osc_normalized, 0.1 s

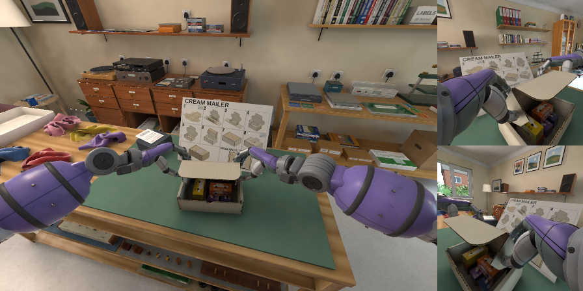R 524 -65 983, 12 62 -78, 89 29 36, 36, tips 16 22 125, 21 73 126, 4 72 125, -13 72 122. L 536 113 985, 4 -63 -77, -84 39 -37, 35, tips 15 -22 124, 21 -72 125, 4 -71 125, -13 -72 122. Base. Head 0 38. Camera 153 0 1373, 79 0 -62, 0 -100 0

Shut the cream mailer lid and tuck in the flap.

[-0.020, 0.000, -0.028, -0.004, -0.043, 0.004, 0.28, 0.000, 0.000, 0.000, 0.000, 0.000, 0.000, 0.000, 0.000, 0.000, 0.000, 0.000, 0.000, -0.014, 0.008, -0.027, 0.009, -0.058, -0.001, 0.28, 0.006, -0.002, 0.005, 0.000, 0.000, 0.000, 0.000, 0.000, 0.000, 0.000, 0.000, 0.000, 0.000, 0.000, 0.000, 0.000, 0.000]
